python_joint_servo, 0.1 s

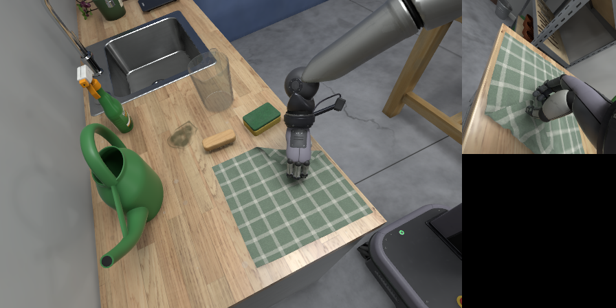R joints 136 30 -18 79 38 -56 -112, 515 -338 17, 0 0 -100, 57 82 0, 21, tips 13 23 104, 18 56 105, 3 57 105, -10 56 102. Torso joints 740. Camera 709 -98 543, -9 -57 -82, -90 40 -18
arm.servo_j([2.377, 0.516, -0.319, 1.377, 0.655, -0.973, -1.952])
arm.gripper.move(0.021)
arm.move_thumb(0.013, 0.023, 0.104)
arm.move_index(0.018, 0.056, 0.105)
arm.move_middle(0.003, 0.057, 0.105)
arm.move_ring(-0.010, 0.056, 0.102)
torso.move(0.740)

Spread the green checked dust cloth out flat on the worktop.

arm.servo_j([2.379, 0.518, -0.322, 1.376, 0.654, -0.974, -1.952])
arm.gripper.move(0.020)
arm.move_thumb(0.013, 0.024, 0.104)
arm.move_index(0.018, 0.055, 0.105)
arm.move_middle(0.003, 0.055, 0.105)
arm.move_ring(-0.011, 0.054, 0.102)
